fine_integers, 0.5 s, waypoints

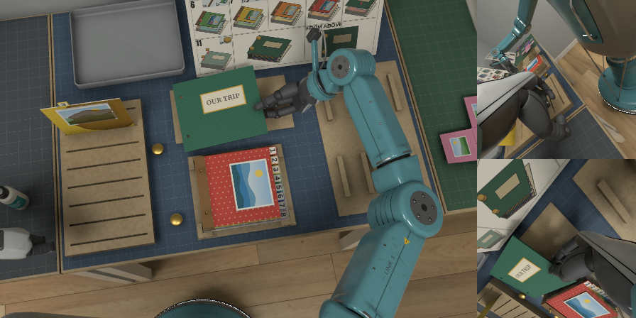R 593 -245 54, -3 96 -27, 1 -27 -96, 0, tips 14 42 123, 21 52 125, 4 54 125. L 345 227 94, 0 0 -100, -1 100 0, 23, tips 16 -20 106, 17 -73 107, 6 -44 74. Base. Camera 199 -143 979, 29 -4 -95, -14 -99 0
59251,-24490,5393,-18409,-299,214,0,1384,4200,12318,2134,5209,12475,437,5409,12508,34523,22656,9356,-149,31394,13,2314,1623,-2027,10635,1653,-7303,10733,650,-4380,7390,0,0,0

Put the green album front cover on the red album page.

59092,-24673,5907,-17669,-294,210,0,2261,8446,9358,1838,2275,10668,528,3662,11475,34518,22660,9359,-150,31393,13,2320,1635,-1989,10678,1643,-7286,10725,652,-4390,7344,1,0,0
